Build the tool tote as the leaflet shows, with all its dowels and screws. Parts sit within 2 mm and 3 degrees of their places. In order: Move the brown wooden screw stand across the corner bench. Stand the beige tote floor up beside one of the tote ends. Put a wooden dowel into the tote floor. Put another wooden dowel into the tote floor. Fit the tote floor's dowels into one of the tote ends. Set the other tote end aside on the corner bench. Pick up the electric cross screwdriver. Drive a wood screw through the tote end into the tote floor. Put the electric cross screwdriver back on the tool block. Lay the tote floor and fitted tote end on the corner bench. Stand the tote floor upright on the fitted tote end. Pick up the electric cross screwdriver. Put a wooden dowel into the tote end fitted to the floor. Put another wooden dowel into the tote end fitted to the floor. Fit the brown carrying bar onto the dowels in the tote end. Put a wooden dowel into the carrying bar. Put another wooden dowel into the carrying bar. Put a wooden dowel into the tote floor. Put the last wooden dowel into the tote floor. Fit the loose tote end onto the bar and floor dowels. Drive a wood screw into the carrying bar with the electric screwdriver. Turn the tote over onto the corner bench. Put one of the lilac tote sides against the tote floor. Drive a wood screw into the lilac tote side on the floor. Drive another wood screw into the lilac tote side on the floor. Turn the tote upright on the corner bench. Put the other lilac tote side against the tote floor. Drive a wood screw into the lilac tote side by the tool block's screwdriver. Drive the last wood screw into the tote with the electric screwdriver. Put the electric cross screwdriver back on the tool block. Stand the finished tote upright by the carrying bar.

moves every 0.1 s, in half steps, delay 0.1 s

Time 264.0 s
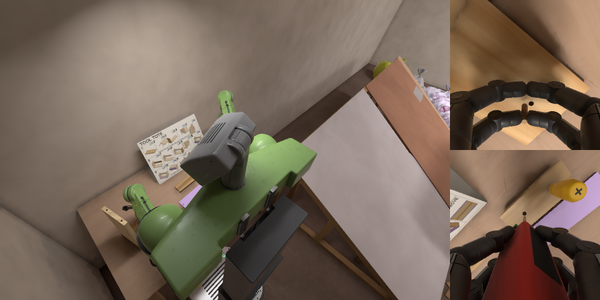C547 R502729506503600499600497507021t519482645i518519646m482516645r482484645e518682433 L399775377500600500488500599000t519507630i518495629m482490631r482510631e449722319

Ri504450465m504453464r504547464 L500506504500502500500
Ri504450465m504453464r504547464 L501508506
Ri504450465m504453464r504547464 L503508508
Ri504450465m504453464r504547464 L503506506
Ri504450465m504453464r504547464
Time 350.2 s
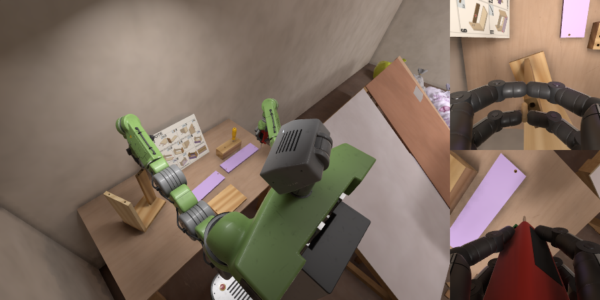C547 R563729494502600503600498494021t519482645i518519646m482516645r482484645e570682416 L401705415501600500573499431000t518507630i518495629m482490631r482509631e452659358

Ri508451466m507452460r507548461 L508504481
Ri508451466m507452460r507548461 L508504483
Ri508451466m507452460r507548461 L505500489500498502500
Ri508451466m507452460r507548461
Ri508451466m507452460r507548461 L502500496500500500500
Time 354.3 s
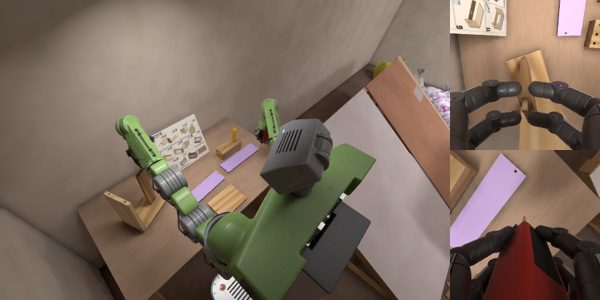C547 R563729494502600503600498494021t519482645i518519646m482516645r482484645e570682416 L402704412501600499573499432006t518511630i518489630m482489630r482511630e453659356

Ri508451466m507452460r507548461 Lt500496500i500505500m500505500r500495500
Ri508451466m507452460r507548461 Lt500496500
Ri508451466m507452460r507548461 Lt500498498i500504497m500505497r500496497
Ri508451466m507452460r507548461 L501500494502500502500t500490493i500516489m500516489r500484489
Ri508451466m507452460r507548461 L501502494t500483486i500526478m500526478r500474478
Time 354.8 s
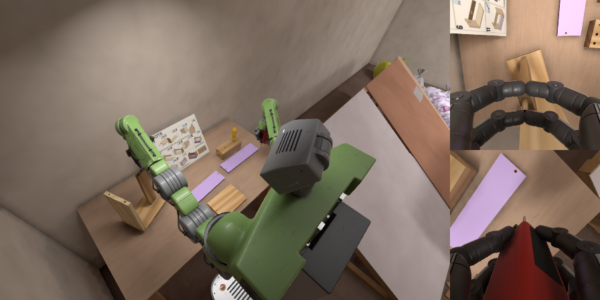C547 R563729494502600503600498494021t519482645i518519646m482516645r482484645e570682416 L402704412501600499573499432000t519506631i518494631m482494631r482506631e453659356

Ri508451466m507452460r507548461 Lt500479482i500530472m500531471r500469471
Ri508451466m507452460r507548461 L501500494t500480483m500530472r500470472
Ri508451466m507452460r507548461 Li500530473
Ri508451466m507452460r507548461
Ri508451466m507452460r507548461
Ri508451466m507452460r507548461
Ri508451466m507452460r507548461 L502504496
Ri508451466m507452460r507548461 L502512496
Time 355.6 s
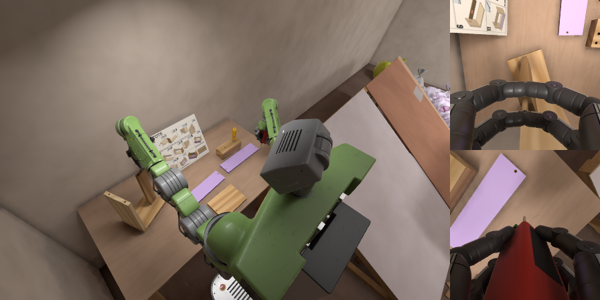C547 R563729494502600503600498494021t519482645i518519646m482516645r482484645e570682416 L402704412500600500573500432000t519505629i518495629m482495630r482505629e453660356

Ri508451466m507452460r507548461 L503518494
Ri508451466m507452460r507548461 L503526494r500470473
Ri508451466m507452460r507548461 L500532496
Ri508451466m507452460r507548461 L500538496
Ri508451466m507452460r507548461 L501544494m500530473
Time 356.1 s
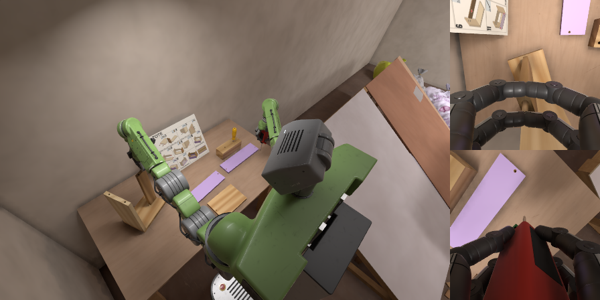C547 R563729494502600504600498494021t519482645i518519646m482516645r482484645e570682416 L402706412498600500573501432000t519505629i518495629m482495629r482505629e453662356

Ri508451466m507452460r507548461e500496504 L501550494r500470474e498538500
Ri508451466m507452460r507548461 L500554496e498538498
Ri508451466m507452460r507548461e500496502 L500560496m500531474r500470475e498540500
Ri508451466m507452460r507548461 L500560496m500531476r500470477
Ri508451466m507452460r507548461 L501560494
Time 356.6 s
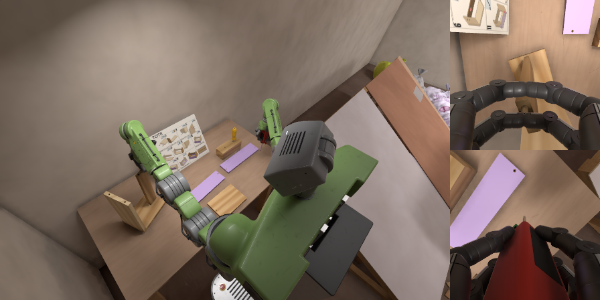C547 R563729493502600504600499494021t519482645i518519646m482516645r482484645e569682416 L402709412497600501573503432000t519505629i518495629m482494627r482505627e453666356

Ri508451466m507452460r507548461 Lm500531477r500470478
Ri508451466m507452460r507548461
Ri508451466m507452460r507548461 L498556496
Ri508451466m507452460r507548461
Ri508451466m507452460r507548461
Ri508451466m507452460r507548461
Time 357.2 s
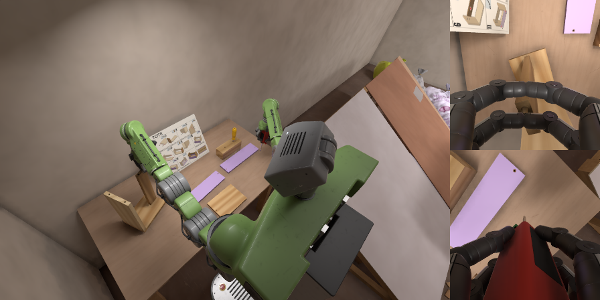C547 R563729493502600504600499494021t519482645i518519646m482516645r482484645e569682416 L402710412496600501573503432000t519505629i518495629m482494627r482505626e453667356

Ri508451466m507452460r507548461 L501554494t500481484i500529474m500530479r500472480
Ri508451466m507452460r507548461 L501548494t500489491i500519485m500520489r500482490
Ri508451466m507452460r507548461 L500538496t500503499i500501497m500502500r500499501
Ri508451466m507452460r507548461 L498520496t500511502i500489501m500491504r500510504
Ri508451466m507452460r507548461 L500496496m500490505r500511505
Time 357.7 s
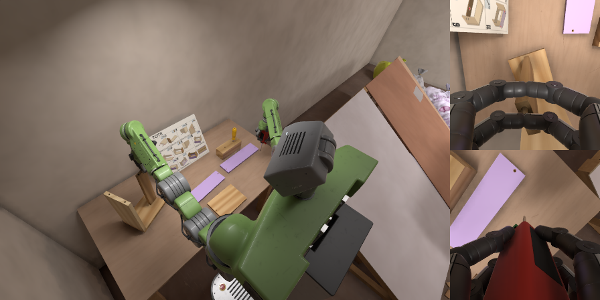C547 R563729493502600504600499494021t519482645i518519646m482516645r482484645e569682416 L402710412497600500573502432000t519506629i518496629m482494626r482505625e453666356

Ri508451466m507452460r507548461 L504472496t500507501i500490502m500489506
Ri508451466m507452460r507548461 L514454498502504498500m500491505r500508505
Ri508451466m507452460r507548461 L533456496502512500500m500497501
Ri508451466m507452460r507548461 L550480490500524498500m500499500r500501500
Ri508451466m507452460r507548461 L565514479500540498500m500501499
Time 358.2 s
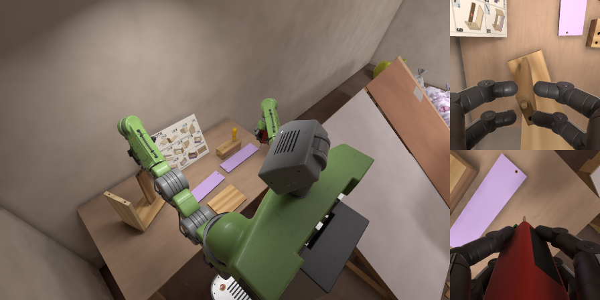C547 R562729494502600503600498494021t519482645i518519646m482516645r482484645e570682416 L404703412499600500571501429015t519516630i518485631m482483631r482516631e455661355

Ri508451466m507452460r507548461e497508506 L572542470500552498500e524528487
Ri508451466m507452460r507548461 L577560463498560498500m500501500
Ri508451466m507452460r507548461 L578564457500564500500
Ri508451466m507452460r507548461 L578566453500566500500
Ri508451466m507452460r507548461 L578566453498568498500
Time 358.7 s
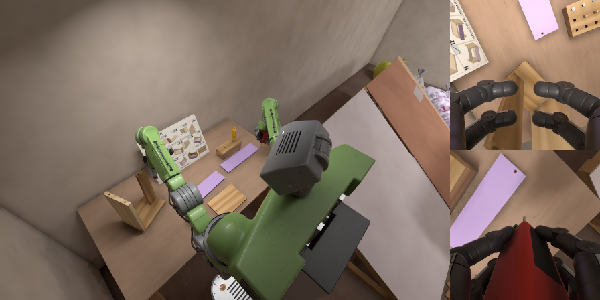C547 R563729494502600503600498494021t519482645i518519646m482516645r482484645e570683416 L422713405499600501532501405016t519516630i518484631m482484631r482516630e468673346

Ri508451466m507452460r507548461 L576566451496568498500
Ri508451466m507452460r507548461 L576568451496568498500
Ri508451466m507452460r507548461 L573568448498568498500
Ri508451466m507452460r507548461 L573568448498570498500
Ri508451466m507452460r507548461 L573570446498570498500
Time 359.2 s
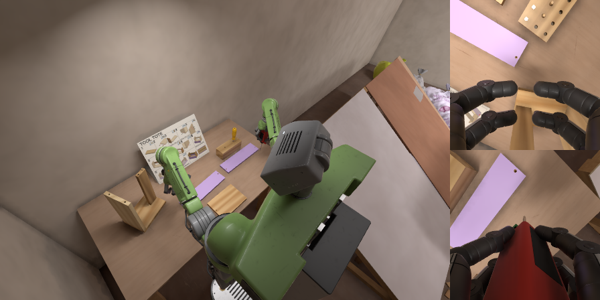C547 R563729494502600503600498494021t519482645i518519646m482516645r482484645e570683416 L442730394499600501473501404016t519516630i518484631m482484631r482516630e483692332

Ri508451466m507452460r507548461 L573570446498568498500
Ri508451466m507452460r507548461 L571570446498568498500
Ri508451466m507452460r508548461 L569570446498568500500
Ri508451466m507452460r508548461 L567570445498568500500
Ri508451466m507452460r508548461 L563568445498566498500
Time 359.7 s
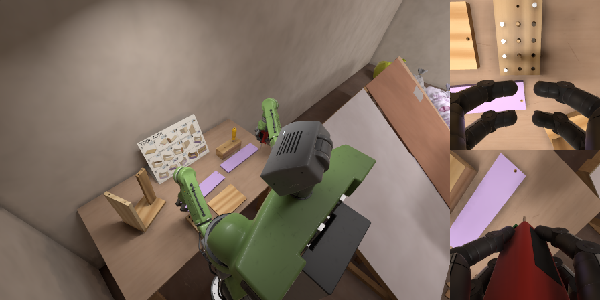C547 R563729494502600503600498494021t519482645i518519646m482516645r482484645e570683416 L460747381500600501422500437016t519516630i518484631m482484631r482516630e496708316

Ri508451466m507452460r508548461 L561568447498564498500
Ri508451466m507452460r508548461 L554564448500560498500
Ri508451466m507452460r508548461 L544558451500552498500
Ri508451466m507452460r508548461 L527546455500542500500e522518452
Ri508451466m507452460r508548461e500496502 L512532465498528500500e514508467
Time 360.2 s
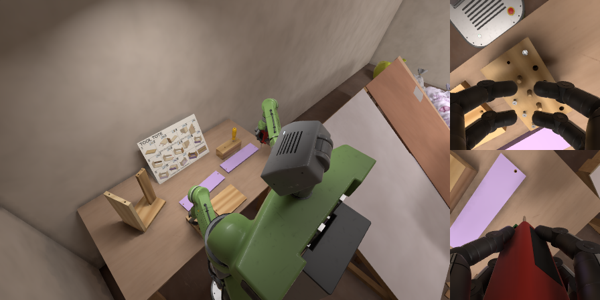C547 R563729494502600503600498494021t519482645i518519646m482516645r482484645e569683416 L475763368500600501401500487016t519516630i518484631m482484631r482516630e505721300

Ri508451466m507452460r508548461 L503518478500516500500
Ri508451466m507452460r508548461 L499508490
Ri508451466m507452460r508548461
Ri508451466m507452460r508548461
Ri508451466m507452460r508548461
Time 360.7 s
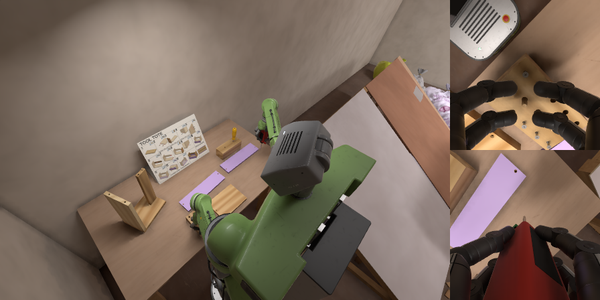C547 R563729494502600503600498494021t519482645i518519646m482516645r482484645e569682416 L476768364500600500400500501016t519516630i518484631m482484631r482516630e507722295

Ri508451466m507452460r508548461
Ri508451466m507452460r508548461
Ri508451466m507452460r508548461
Ri508451466m507452460r508548461 L498500500
Ri508451466m507452460r508548461
Ri508451466m507452460r508548461
Ri508451466m507452460r508548461
Ri508451466m507452460r508548461
Ri508451466m507452460r508548461 L500502496
Ri508451466m507452460r508548461 L502508496
